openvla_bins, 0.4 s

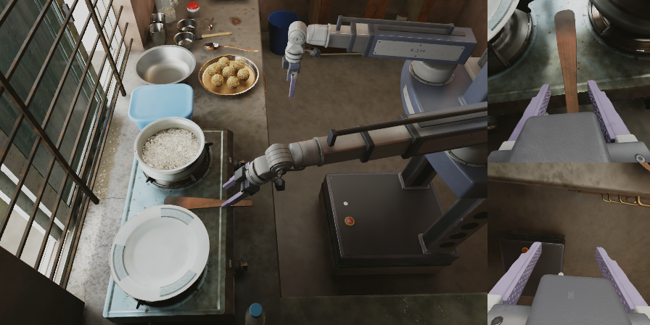R 185 -303 1386, 1 58 82, -2 -82 58, 80. L -52 98 1044, -59 45 66, 2 -82 58, 55. Camera 1051, -1 -58 -81

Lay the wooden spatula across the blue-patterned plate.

128 128 128 128 128 128 255 127 134 138 128 148 114 196
